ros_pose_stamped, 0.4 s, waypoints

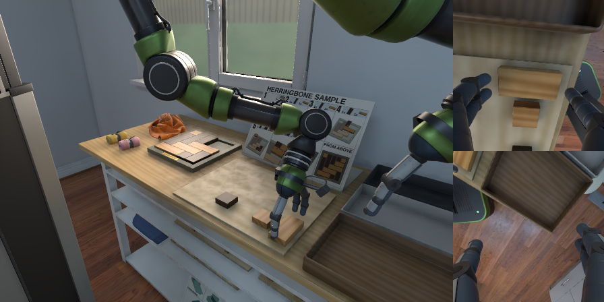R 659 -70 1012, 0 0 -100, 100 0 0, 126, tips 0 -75 146, 12 74 147, -12 74 147. L 498 125 829, 0 1 -100, -61 -79 -1, 103, tips 0 61 145, 12 -59 147, -12 -60 147. Base. Camera 384 -430 1269, -6 91 -42, 100 6 -1
right_pose: {position: {x: 0.6594, y: -0.0695, z: 1.0122}, orientation: {x: -0.707, y: -0.707, z: 0.002, w: 0.001}}
right_gripper: {position: 0.1261}
right_thumb: {thumb_x: 0.0000, thumb_y: -0.0749, thumb_z: 0.1456}
right_index: {index_x: 0.0115, index_y: 0.0736, index_z: 0.1467}
right_middle: {middle_x: -0.0115, middle_y: 0.0736, middle_z: 0.1467}
left_pose: {position: {x: 0.4982, y: 0.1245, z: 0.8287}, orientation: {x: -0.947, y: 0.322, z: 0.000, w: 0.003}}
left_gripper: {position: 0.1031}
left_thumb: {thumb_x: 0.0000, thumb_y: 0.0607, thumb_z: 0.1452}
left_index: {index_x: 0.0115, index_y: -0.0594, index_z: 0.1466}
left_middle: {middle_x: -0.0115, middle_y: -0.0596, middle_z: 0.1468}
base: {forward: 0.0000, left: 0.0000, turn_left: 0.000}

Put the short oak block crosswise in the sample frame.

left_pose: {position: {x: 0.4975, y: 0.1236, z: 0.8116}, orientation: {x: -0.947, y: 0.321, z: 0.001, w: 0.004}}
left_gripper: {position: 0.1036}
left_thumb: {thumb_x: 0.0000, thumb_y: 0.0610, thumb_z: 0.1452}
left_index: {index_x: 0.0115, index_y: -0.0597, index_z: 0.1465}
left_middle: {middle_x: -0.0115, middle_y: -0.0599, middle_z: 0.1467}
